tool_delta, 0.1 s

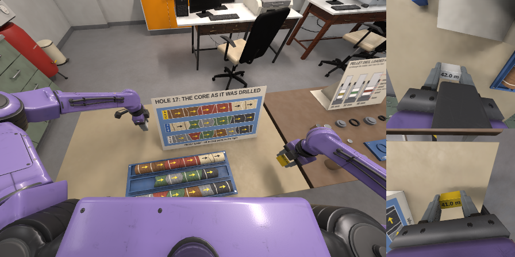R 432 597 187, 1 100 0, 34 0 -94, 46. L -272 617 395, 0 100 1, 16 1 -99, 46. Base. Head 0 59. Camera 697, 0 86 52, 100 0 0

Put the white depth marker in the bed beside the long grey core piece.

R441450494501499463488 L480517488500500500487 B500500500
